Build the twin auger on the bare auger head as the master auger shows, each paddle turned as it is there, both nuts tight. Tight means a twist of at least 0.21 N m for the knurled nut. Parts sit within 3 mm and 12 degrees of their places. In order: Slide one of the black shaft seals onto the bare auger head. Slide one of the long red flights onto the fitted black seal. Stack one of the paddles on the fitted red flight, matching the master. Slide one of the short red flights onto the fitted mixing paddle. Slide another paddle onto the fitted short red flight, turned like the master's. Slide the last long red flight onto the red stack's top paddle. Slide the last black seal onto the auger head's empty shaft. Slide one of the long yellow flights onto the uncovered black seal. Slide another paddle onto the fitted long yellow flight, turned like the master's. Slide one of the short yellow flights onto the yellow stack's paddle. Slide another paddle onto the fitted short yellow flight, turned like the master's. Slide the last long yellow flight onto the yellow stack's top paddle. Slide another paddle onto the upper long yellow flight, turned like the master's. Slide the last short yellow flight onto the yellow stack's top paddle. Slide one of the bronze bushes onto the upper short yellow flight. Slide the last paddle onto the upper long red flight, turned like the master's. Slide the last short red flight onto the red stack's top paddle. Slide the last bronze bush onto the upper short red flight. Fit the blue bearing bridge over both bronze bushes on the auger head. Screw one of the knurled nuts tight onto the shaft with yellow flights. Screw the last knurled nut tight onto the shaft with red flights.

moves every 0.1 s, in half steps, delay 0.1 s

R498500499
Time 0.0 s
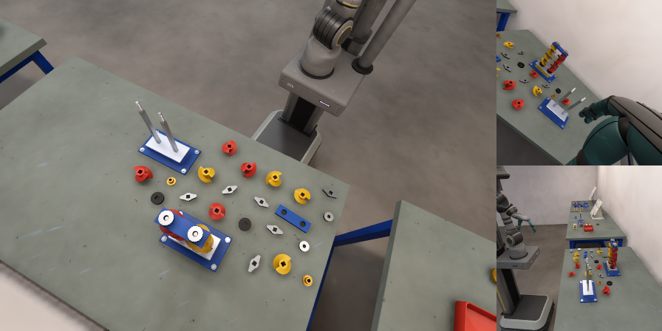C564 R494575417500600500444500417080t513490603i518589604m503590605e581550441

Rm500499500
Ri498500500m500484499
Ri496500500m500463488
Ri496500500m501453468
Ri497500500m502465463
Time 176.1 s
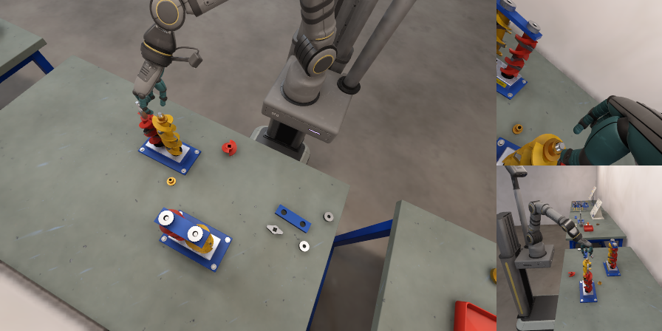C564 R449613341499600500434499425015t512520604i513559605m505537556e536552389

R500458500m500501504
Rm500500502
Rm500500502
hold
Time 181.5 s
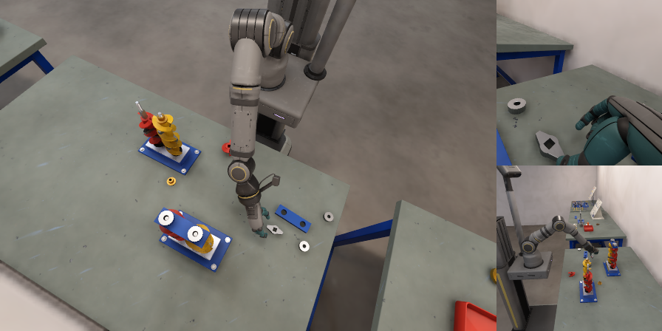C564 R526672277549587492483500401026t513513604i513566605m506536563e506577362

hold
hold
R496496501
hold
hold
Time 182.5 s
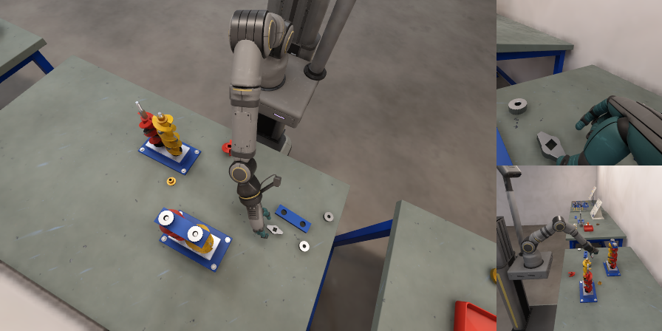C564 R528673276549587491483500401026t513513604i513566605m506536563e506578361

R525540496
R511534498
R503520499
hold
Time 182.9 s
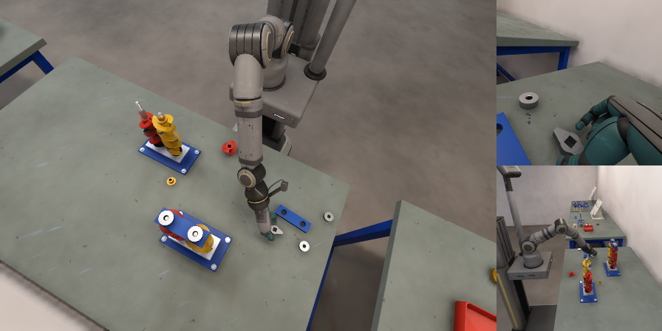C564 R533680275549587492483500401026t513513604i513566605m506536563e506583358

R497502501
hold
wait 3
Rt500505500i500495500
hold
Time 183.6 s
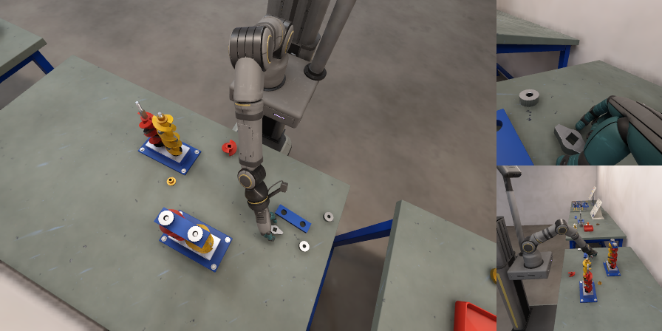C564 R533681275549587491483500401026t513513604i513566605m506536563e506584358

Rt500505500i500495500
Rt500505500i500496500
Ri500496500
Rt500504500i500496500
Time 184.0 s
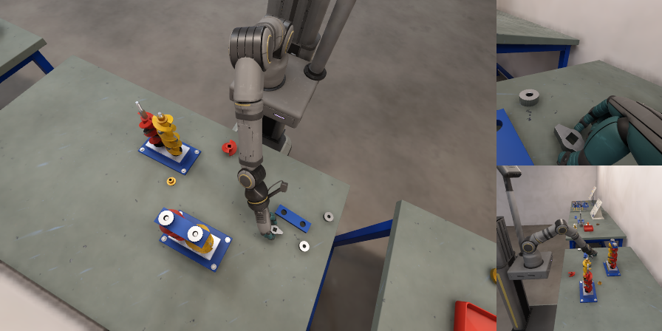C564 R533681276549587492483500401018t513518605i513561605m506536563e506584358

Rt499504500i500496500
Rt499504500i500495500
Rt499502500i500498500
Rt500506498i501494498m500500499
Rt500511497i501490497m500500497
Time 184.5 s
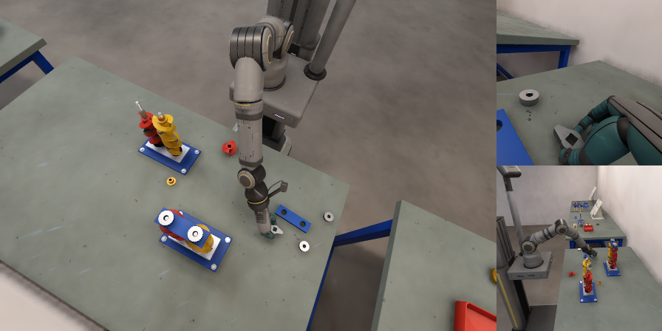C564 R533681276549587491483500401013t513521605i513557606m506536563e506584358

Rt500508498i501492498
R497486501t500505499i501496499m500500497
R495462502m500500497
R479432516i500496499
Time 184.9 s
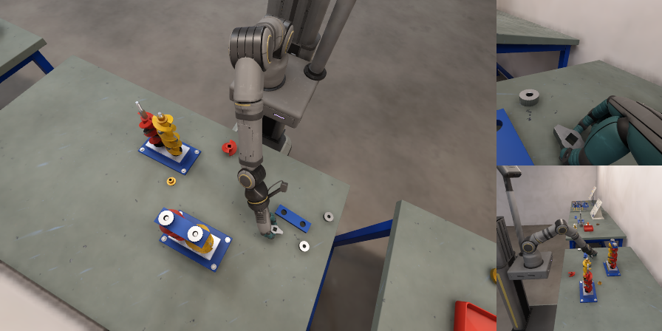C564 R533681276549587492483500401012t513522604i513557605m506537560e506584358

R453412536t500504499m500500497
R424404558t500505499i500495499
R404406572t501506499i501493499
R395410579t501508498i501492498m500501498
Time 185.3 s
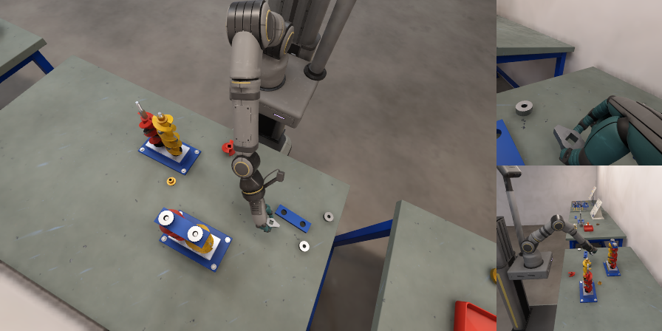C564 R526668280549587491483499401013t513521604i513557605m506537556e505573366

R392412582503502499500t501509498i501491498
R391412584t501510497i501490497m500501498
R391412584t501511497i502489497
R389414583m500500499
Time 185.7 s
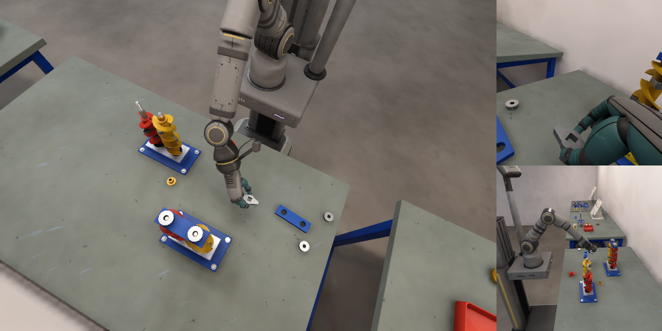C564 R508652294549587491482500402012t513522604i512556605m506538554e506560380

R390414582500500500500
R390414582500502500500
R389414583
R387414583
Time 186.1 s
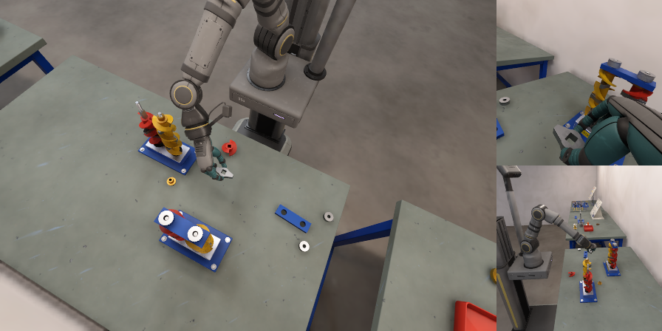C564 R489637309549587490481499402012t513522604i513556605m506538553e508554391

R385416582503502499500
R384418581
R383422583501502498500
R378434584500502500500
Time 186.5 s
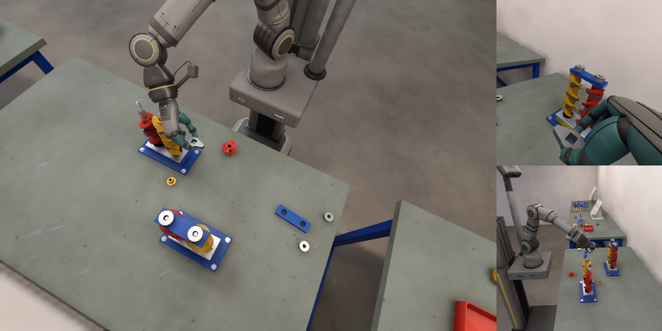C564 R469622323549587490480500402012t513522604i513556605m506538553e507552397

R373452586500502500500
R371472586
R374490584
R394510570
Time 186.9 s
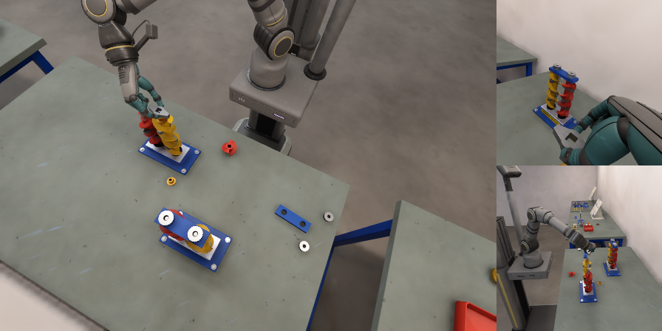C564 R447613338549587489479500402012t513522604i513556605m506538553e498556398

R425528549
R460530528
R483520511
hold
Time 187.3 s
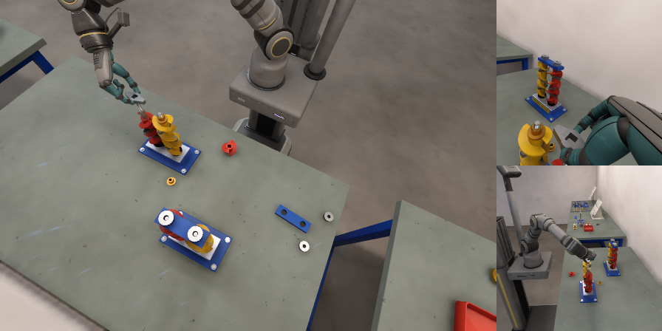C564 R432616349549587489479500402012t513522604i513556605m506538553e487564398

hold
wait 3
R503500499
hold
hold
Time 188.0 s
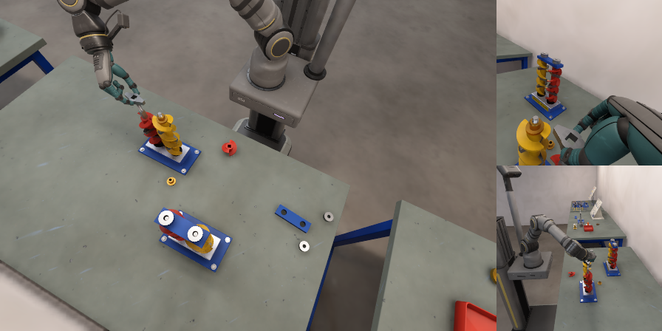C564 R432617349549587489478500402012t513522604i513556605m506538553e487564398

hold
hold
R498500499500504500500
R497506501500506500500
R497520501
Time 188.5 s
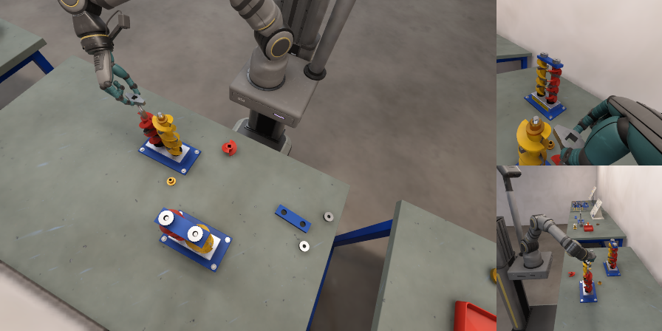C564 R432617349549587489477500403012t513522604i513556605m506538553e487563398

R500534500
R500546500t502511497
R500550500
R500554500
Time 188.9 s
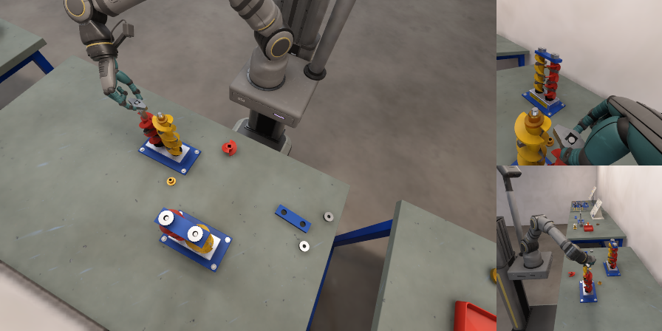C564 R432623349549587488476500403012t514522604i513556605m506538553e486564398

R500554500
R500552500
R500544500
R501528498
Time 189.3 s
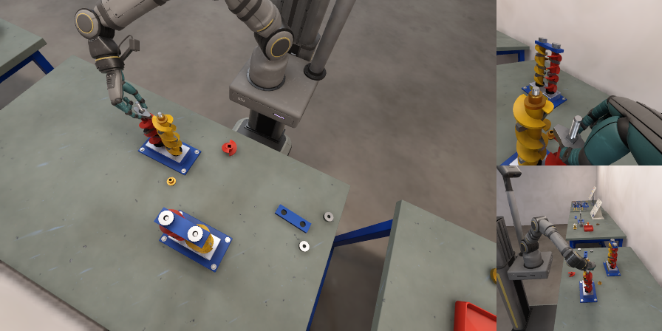C564 R432633349549587488476500403012t514522604i513556605m506538553e484566397

R501512498
hold
hold
Rt501508498i501492498
Rt500503499i500497499
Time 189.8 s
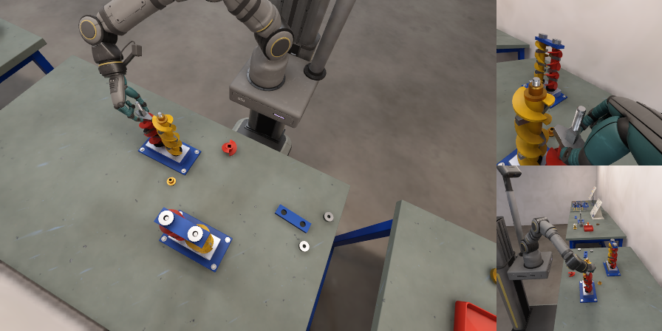C564 R432635349548587488476500403012t514522604i513556605m506538553e483567397

Rt500499500i500501500
R498496499t500499500i500501500
R489480502t500499500i500502500
R472462507t500498500i500502500
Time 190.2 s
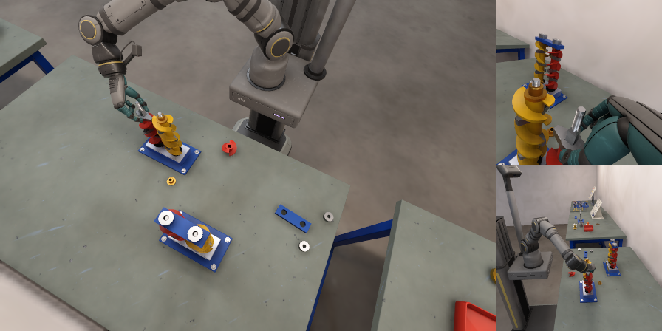C564 R432635349548587488476500403015t514520604i513558605m506538553e483567397

R442452520t500495500i500505500m500500501
R421454535t500495500i500505500m500499505
R444466567i500504500m500500505
R485480590m500500505
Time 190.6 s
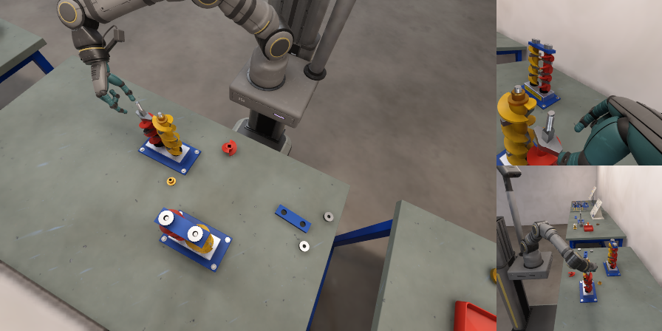C564 R421627353548587488476500403021t513516604i513563605m506537556e479571398

R519490590i500501500m500500505
R526494571t499499500
R518498538
hold
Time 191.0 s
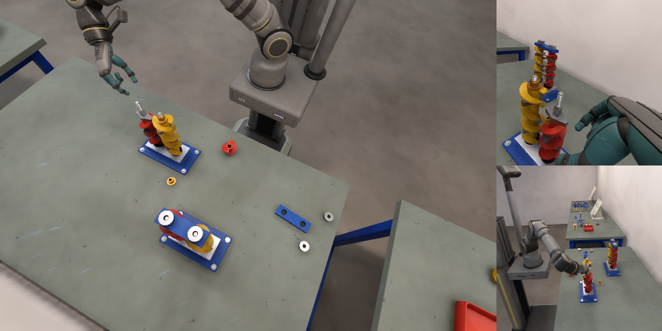C564 R423625367548587488476500403023t513515604i513564605m506537562e480569404

R501500503
hold
hold
B499501500
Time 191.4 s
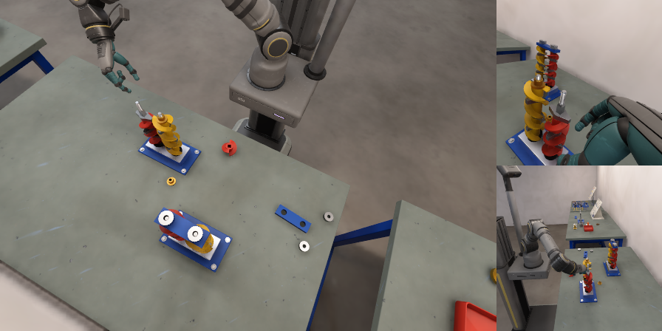C564 R424625368548587488476500403023t513514604i513564605m506537562e481568404

B493507500
B483517500
B472528500
B467533500
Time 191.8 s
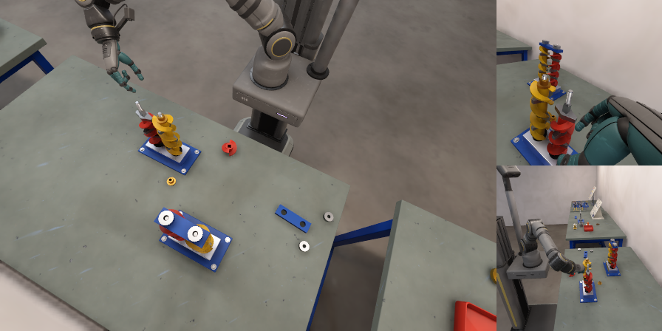C564 R431626371549587488476500403023t513514604i513564605m506537562e488568407

B470530500
B480520500
hold
hold
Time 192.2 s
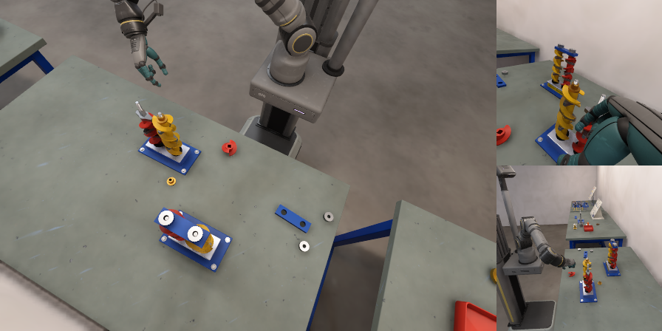C564 R444625375548587488476500403023t513514604i513564605m506537562e499568411

hold
hold
hold
hold
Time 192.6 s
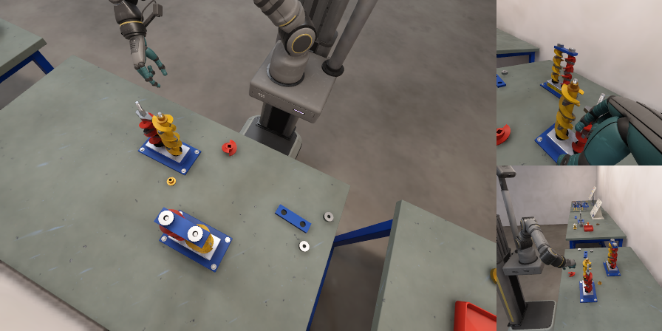C564 R443625375548587488476500403023t513514604i513564605m506537562e500568411

hold
R517492500500508500500t500498500i500502500
R536484500500520500500
R563472501500536500500
R582466502500548500500
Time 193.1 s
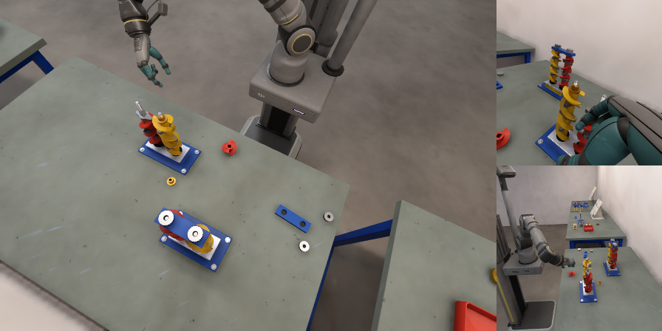C564 R447624375547587485469500405025t512513604i513566605m506537562e503564411

R593468495500558500500
R591476488500566500500
R581490476501572498500
R566506464501576498500
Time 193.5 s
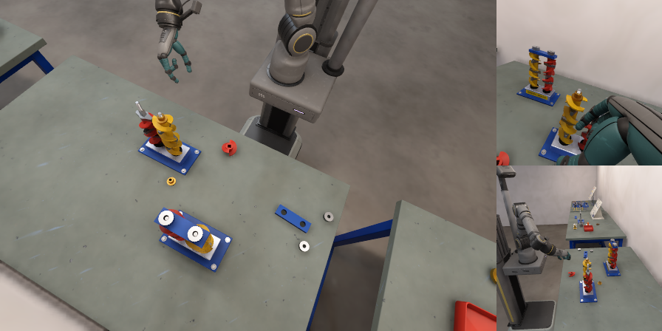C564 R463619373536587466433499426026t512513604i513566605m506537562e533549417

R545524452501578498500
R525540443500578500500
R504554436500574500500
R496562435500570500500
